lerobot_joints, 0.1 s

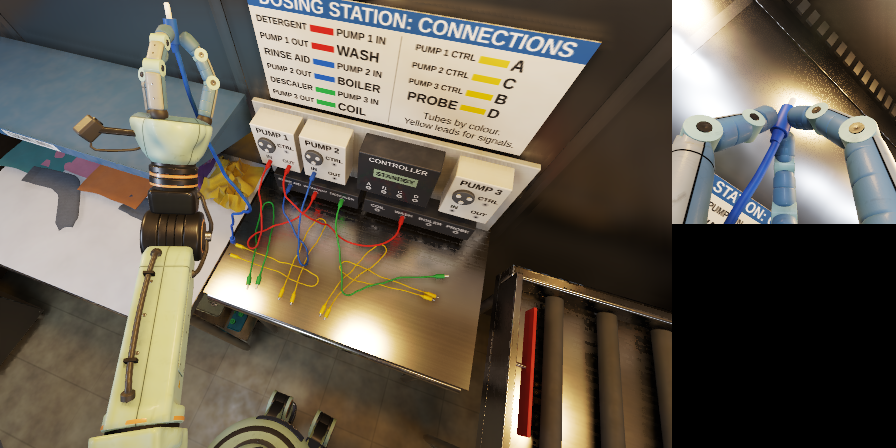R joints -30 -11 99 13 -49 47, 478 197 1680, 72 16 67, -1 -97 25, 12, tips 0 -15 146, 11 5 145, -12 8 145. Torso joints 280. Base. Camera 199 -141 1909, 44 20 -88, 38 -93 -2
{"j1.pos": -30.3, "j2.pos": -11.1, "j3.pos": 99.0, "j4.pos": 13.3, "j5.pos": -49.3, "j6.pos": 47.0, "grip.pos": 8, "thumb_x.pos": 0.0, "thumb_y.pos": -14.7, "thumb_z.pos": 145.7, "index_x.pos": 11.4, "index_y.pos": 5.3, "index_z.pos": 145.3, "middle_x.pos": -12.4, "middle_y.pos": 7.7, "middle_z.pos": 145.5, "t1.pos": 280.0, "forward.pos": 0.0, "left.pos": 0.0, "turn_left.pos": 0.0}

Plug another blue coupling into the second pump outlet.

{"j1.pos": -26.4, "j2.pos": -13.7, "j3.pos": 102.7, "j4.pos": 13.0, "j5.pos": -50.1, "j6.pos": 48.1, "grip.pos": 0, "thumb_x.pos": -1.0, "thumb_y.pos": -9.9, "thumb_z.pos": 143.7, "index_x.pos": 6.9, "index_y.pos": 2.8, "index_z.pos": 143.3, "middle_x.pos": -7.0, "middle_y.pos": 3.6, "middle_z.pos": 142.5, "t1.pos": 280.0, "forward.pos": 0.0, "left.pos": 0.0, "turn_left.pos": 0.0}
